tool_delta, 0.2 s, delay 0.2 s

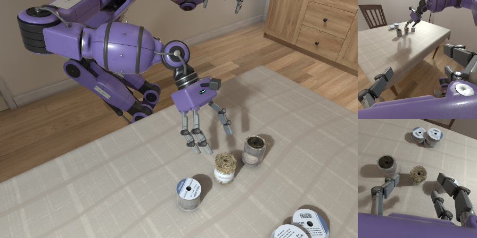R 88 507 483, 42 77 -48, -75 0 -66, 95. L 178 382 1162, -27 40 -88, -94 -29 16, 128. Camera 627, -2 67 75, 100 2 0

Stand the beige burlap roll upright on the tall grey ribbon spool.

R496502537500500499500 L500500500
